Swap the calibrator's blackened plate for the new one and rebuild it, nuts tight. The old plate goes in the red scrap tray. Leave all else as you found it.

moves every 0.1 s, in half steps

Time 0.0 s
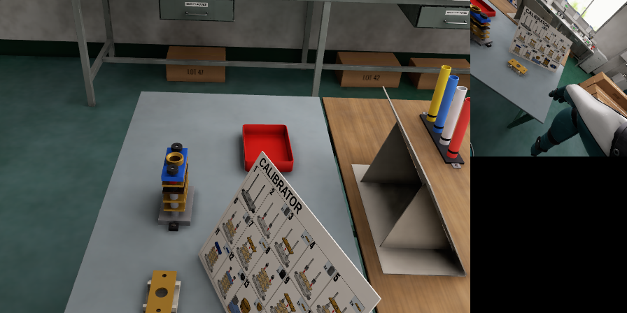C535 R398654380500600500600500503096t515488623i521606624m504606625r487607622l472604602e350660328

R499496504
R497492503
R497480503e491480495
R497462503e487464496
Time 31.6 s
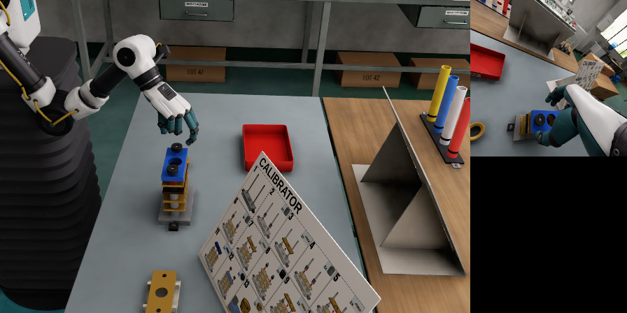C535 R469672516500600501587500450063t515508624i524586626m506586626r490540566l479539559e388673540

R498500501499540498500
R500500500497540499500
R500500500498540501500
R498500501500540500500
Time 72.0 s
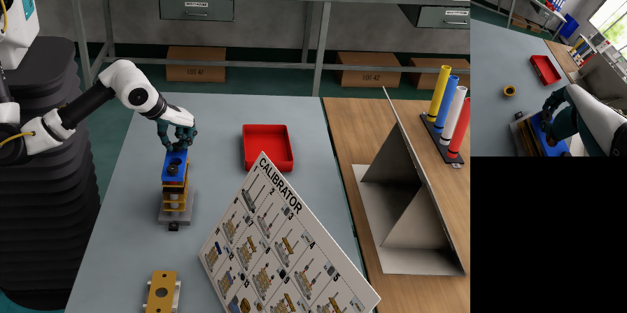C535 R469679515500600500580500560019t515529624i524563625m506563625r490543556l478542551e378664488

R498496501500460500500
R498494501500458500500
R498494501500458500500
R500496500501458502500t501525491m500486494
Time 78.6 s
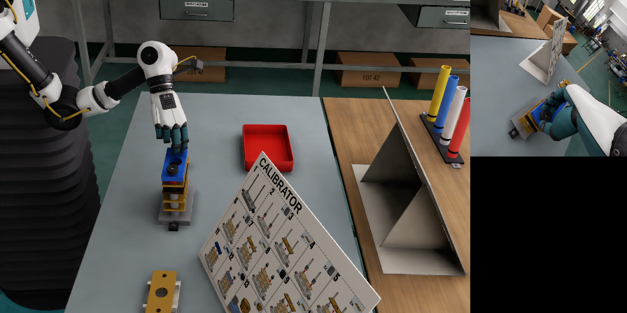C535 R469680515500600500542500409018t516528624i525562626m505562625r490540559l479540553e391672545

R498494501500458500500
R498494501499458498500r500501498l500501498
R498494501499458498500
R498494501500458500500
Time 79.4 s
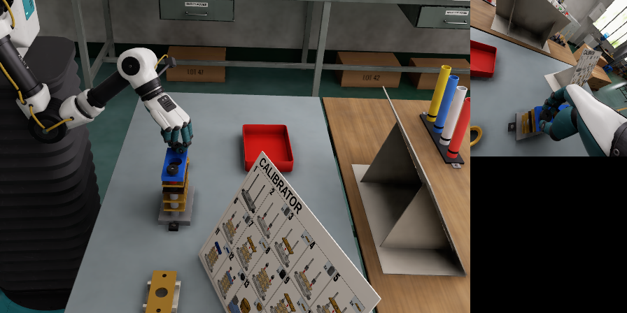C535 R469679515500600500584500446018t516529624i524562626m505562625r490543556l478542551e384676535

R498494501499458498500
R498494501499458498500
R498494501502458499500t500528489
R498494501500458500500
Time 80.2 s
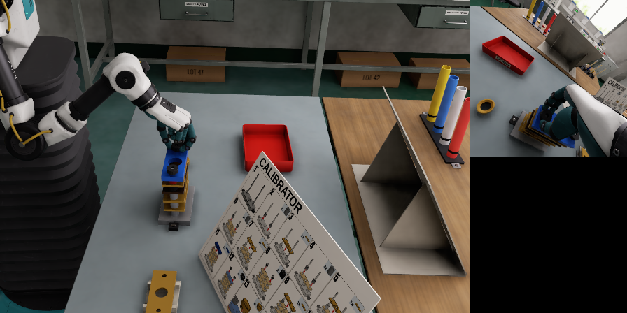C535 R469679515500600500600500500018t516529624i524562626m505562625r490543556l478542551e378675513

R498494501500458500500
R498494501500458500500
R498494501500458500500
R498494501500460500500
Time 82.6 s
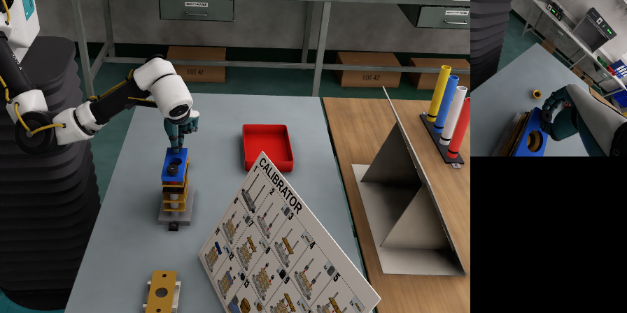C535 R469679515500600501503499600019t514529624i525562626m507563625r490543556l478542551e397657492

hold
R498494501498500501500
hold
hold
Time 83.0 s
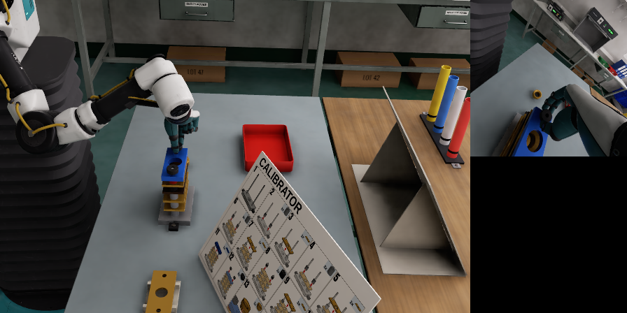C535 R469679515500600500503500600019t515529624i525562626m507563625r490543556l478542551e397657493

R498494501500508500500t502520494i497488496m499490496
R498494501500518500500t501507499i499496499m500496499
R498494501500534500500t500499500i500501500m500501500
R498494501500548500500t500497500i500503500m500503500
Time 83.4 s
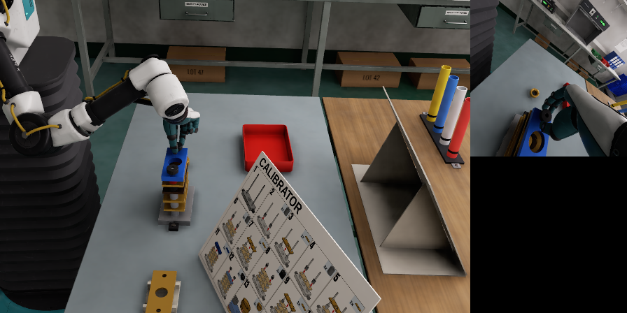C535 R469679515500600500518500598022t514527625i525564626m507565626r490543556l478542551e395657491

R498494501500562500500t500495499i500505499m500505499
R498496501500570500500t500489499i500513499m500512499r500498504l501498502
R496498502500574500500t501492500i499512499l501497503
R497498504499574498500i499507500m500505500r500498507l500499504
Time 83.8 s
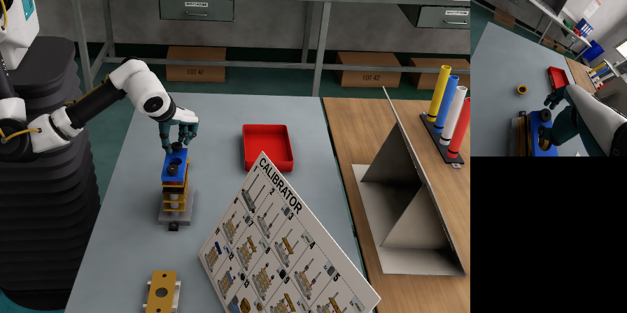C535 R469679515499600501560500580043t515518624i525577625m507576625r490541559l479539553e384659485

R497498504499574498500t500500501i499500500r500500504l500499503
R498498505500572500500t500501500r500500504
R499498503500572500500l500500502
R499496503500574500500r500500502l500500502
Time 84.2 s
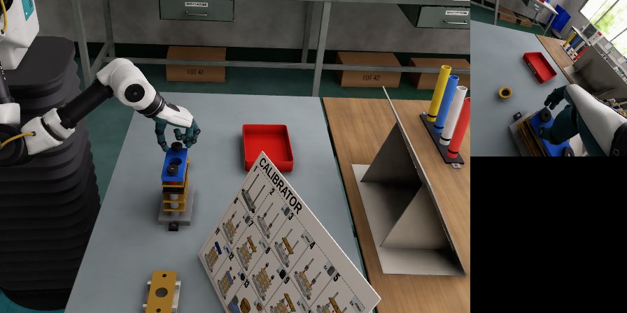C535 R469679515500600501591499541042t515519624i524575625m507575625r490541564l478539556e378665490

R499498503498574501500r500500502
R500498504498574501500l500500502
R500498504498572501500r500499501
R497498504498574501500l501500502
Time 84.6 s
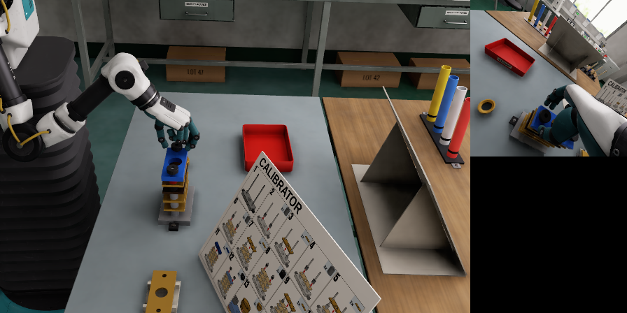C535 R469679515501600501600499493042t515519624i524575625m507575625r490540566l478539559e378674511

R497498504498572501500
R499498503499574503500
R499500503499572503500
R499498503499572503500
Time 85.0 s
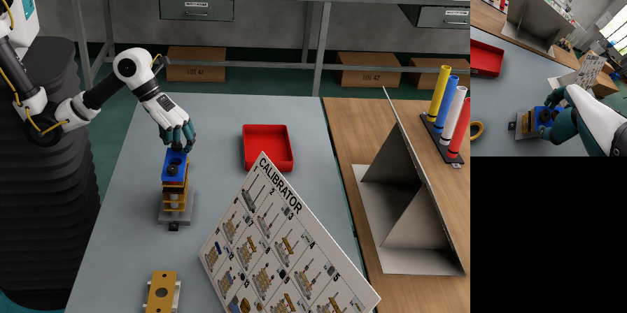C535 R469679515501600501584500446042t515519624i524575625m507575625r490540566l479539560e383677531

R499498503498574501500
R499498503498574501500
R500498504499572503500
R500498504499572503500
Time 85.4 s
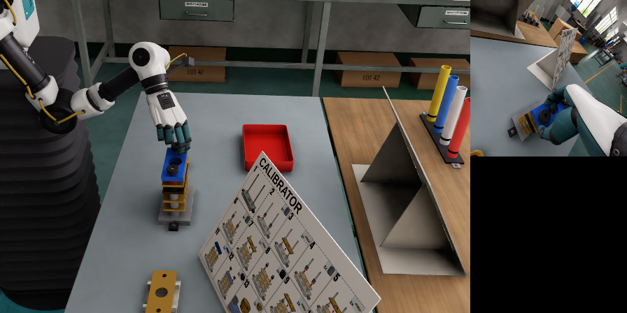C535 R469679515501600501548500413042t515519624i524575625m507575625r490540566l479539560e389674543

R499498503499566503500
R499498503498558501500
R499496503500542500500
R499496503500528500500
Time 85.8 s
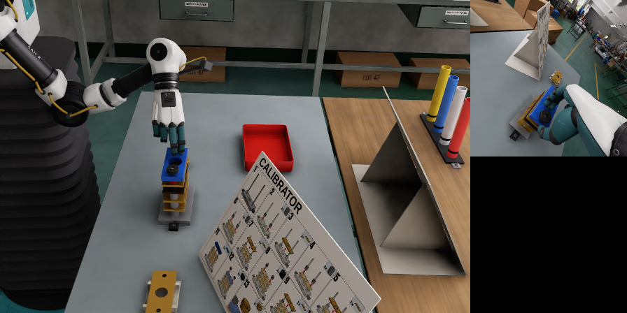C535 R469679515500600500517500401042t515519624i524575625m507575625r490540566l479539560e395670547

hold
hold
R498498501500500500500
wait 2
R497498504t500504500i500496500m500495500
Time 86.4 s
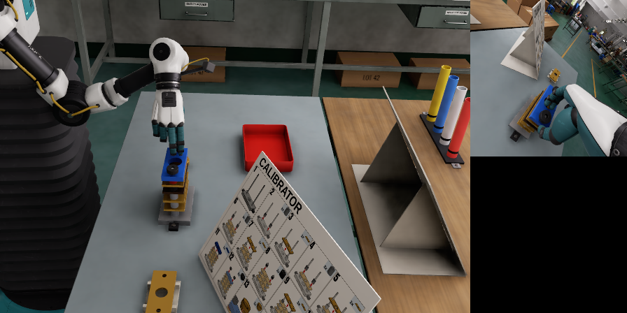C535 R469679515500600500511500401041t515519624i524575625m507575625r490540566l479539560e397669546

R497500504
Rt500504500i500496500m500495500
Rt500504500i500496500m500495500
R498498501500496500500i500496500m500495500
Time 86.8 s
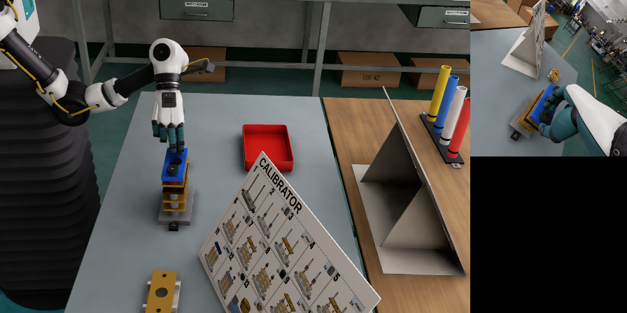C535 R469679515500600500511500401030t515524624i524570625m507568625r490540566l479539560e396670547

R498498501500490500500t500503500i500496500m500495500
R498496501500480500500t500504500i500496500m500495500
R496496502500472500500i500496500m500495500
R496496502500464500500t500499500i500496500m499500500
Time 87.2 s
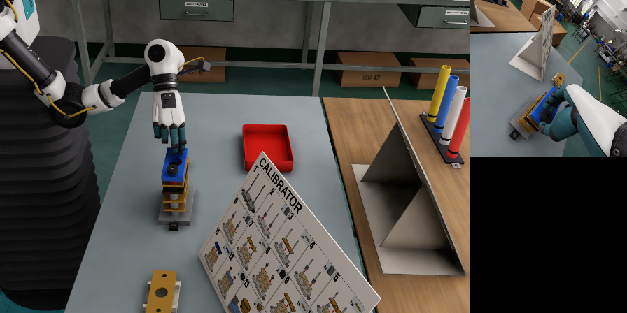C535 R469679515500600500525500403023t516526625i524565625m507564626r490540566l479539560e394671546

R499496503500460500500i500496500
R499496503499458498500t500505499i499498500m500497499
R499496503499458498500t501516496i499494498m500491497r500500498l500500498
R496496502500458500500t501517496i499493498m500491497r500500497l500500497
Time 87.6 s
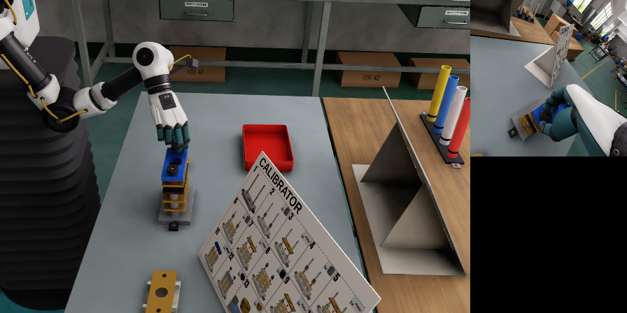C535 R469679515500600500548500412021t516527624i524564625m506563625r490540566l479539559e390673544

R496496502500458500500t501518495i499492497m500491496
R499496503500458500500t500519494i498491497m500490496r500500497l501500497
R499496503500458500500i498490497r500500497
R499494503500458500500l501501498
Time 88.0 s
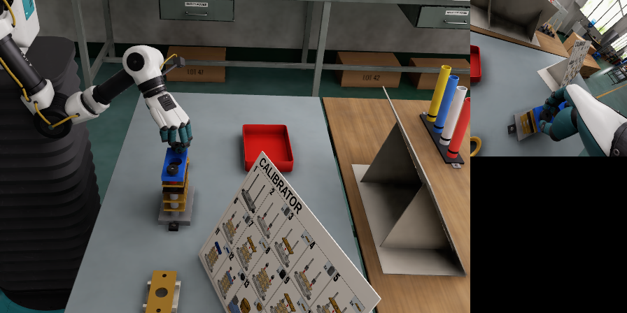C535 R469679515499600500573500432019t517528624i524563625m506563625r491540561l480539555e386675540

R496494502501458497500t500519494m499489496r500500497l500500498
R498494501501458497500
R498494501500458500500t500520494r500500497l500500498
R498494501500458500500t500522493i498489496m500488495r499501498l500501498
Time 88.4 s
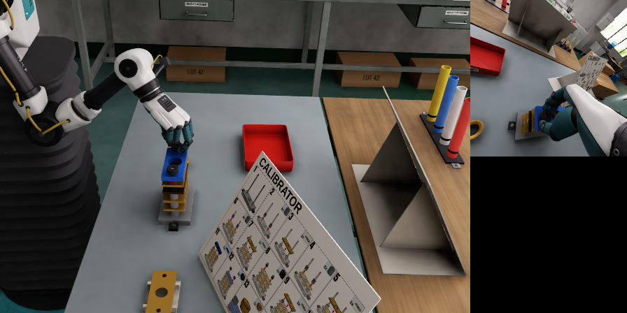C535 R469679515500600500590500456019t517528624i524563625m505562625r491540558l479540553e383677532

R498494501500458500500t500525491i498487495m500487494
R498494501500460500500t500527490m500486494l500501499
R498494501500460500500r500501499l500501499
R498494501502458499500
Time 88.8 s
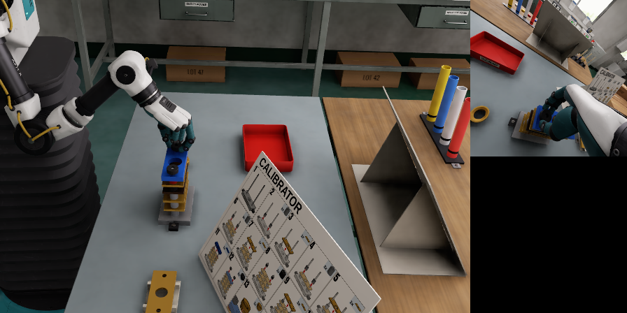C535 R469679515500600500598500482019t517528624i524563625m506562625r490541557l479541551e380676521

R496494502502458499500r500501499l500501499
R496494502500458500500
R496494502500458500500
R498494501500458500500t499526490r500502499
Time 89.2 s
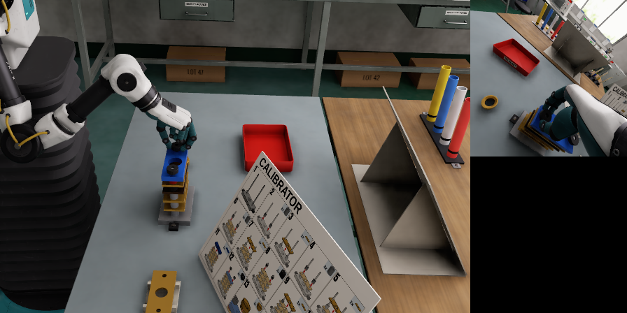C535 R469679515500600500599500511019t517529624i524563625m506562626r490542556l478542551e378674508

R498494501502458499500
R496494502502460499500
R498494501500458500500
R498494501500458500500
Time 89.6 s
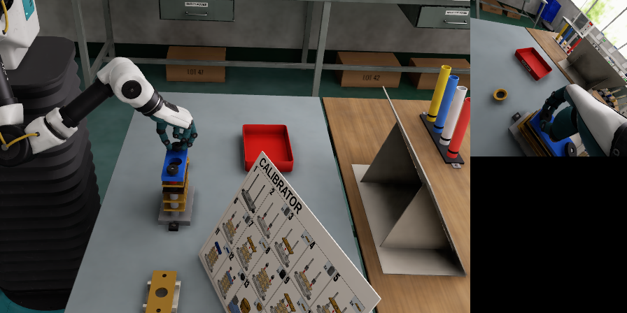C535 R469679515500600500592500538019t516529624i524563625m506562626r490543556l478542551e377668496

R498494501500460500500
R498494501502460499500
R498494501500458500500
R498494501500458500500
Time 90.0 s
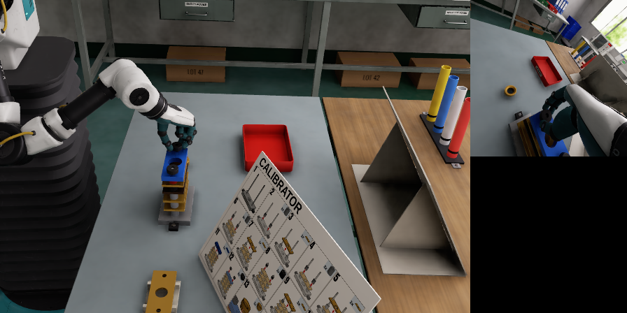C535 R469679515500600500578500563019t516529624i524563625m506563626r490543556l478542551e379663488

R498494501500458500500
R498494501501458502500
R498494501501458502500
R498494501500460500500
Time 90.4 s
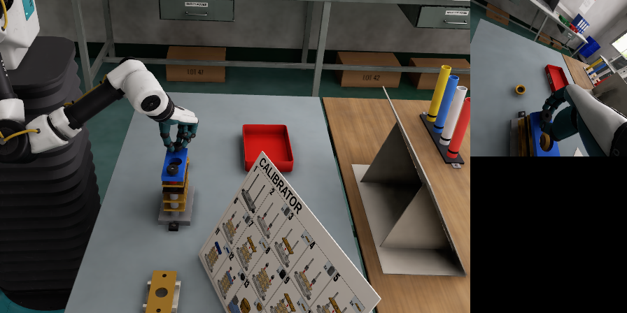C535 R469679515500600500557500582019t516529624i524563625m506563626r490543556l478542551e383660485

R497494499500460500500i498487496m500485493
R498494501500458500500
R498494501500458500500
R496494502500458500500
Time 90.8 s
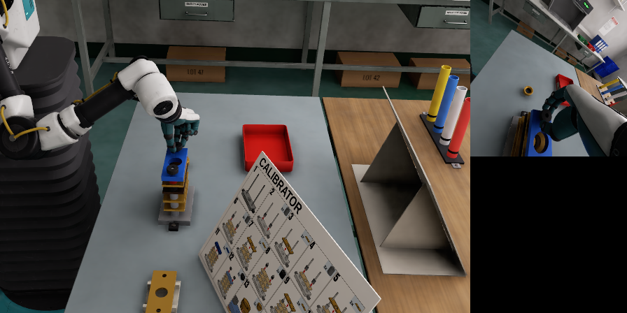C535 R469679515500600501532499595019t515529624i524563625m507563626r490543556l478542551e389658487

R496494502500458500500
R498494501498462501500
R496494502498466501500
R496494502500476500500
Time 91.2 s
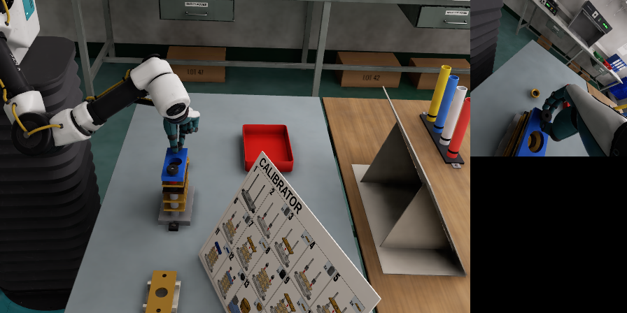C535 R469679515500600500508500600019t515529624i524563625m507563626r490543556l478542551e395657491

R496494502500484500500m499484492
R496494502500492500500
hold
hold
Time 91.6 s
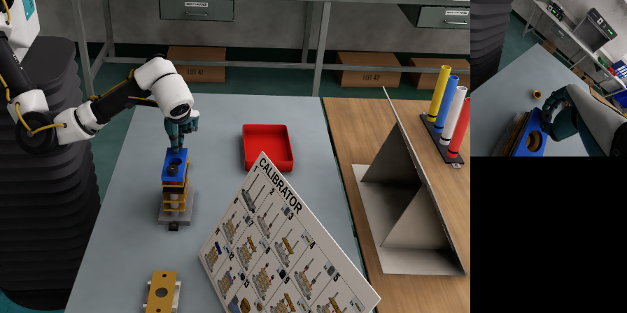C535 R469679515500600501503499600019t515529624i524563625m507563626r490543556l478542551e397657493

R498494501498508501500t501520494i498491497m499488494
R498494501498518501500t500507498i499497499m500496498
R498494501500534500500t500499500i500501500m500501500
R498494501500548500500t500497500i500503500m500503500
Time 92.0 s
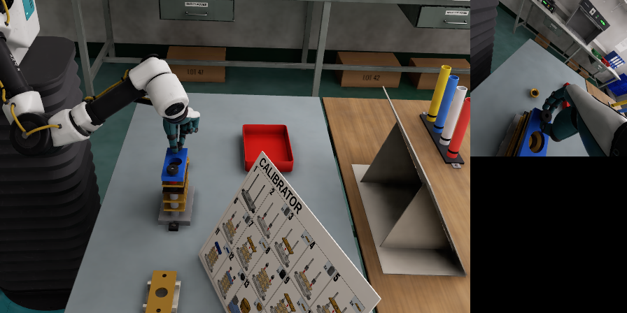C535 R469679515499600500518500598022t514527624i524564625m507565626r490543556l478542551e395657491

R498496501499562498500t501495500i500505500m500504500
R498496501499568498500t501489500i500512500m500512499r500498504l500498504
R496498502500572500500t501492500i499511500l500499503
R497496504500574500500t500496500i499506500m500506500r500498507l501498506
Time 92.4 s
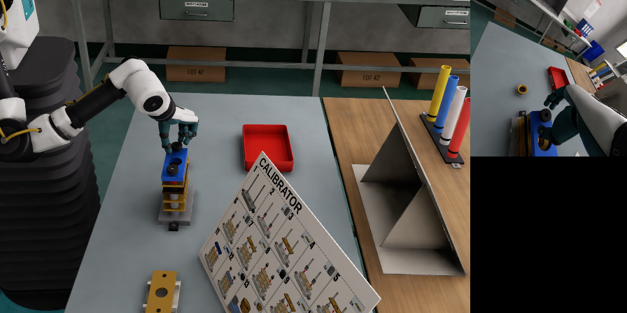C535 R469679515499600500560500580043t515518624i524576625m507576625r490541559l478540554e385659485

R499498503500574500500r500500504l500500503
R500496504499574498500i500499500m500499500r500500502l500500503
R500498504500574500500i500499500r500500502l500500502
R497498504500574500500
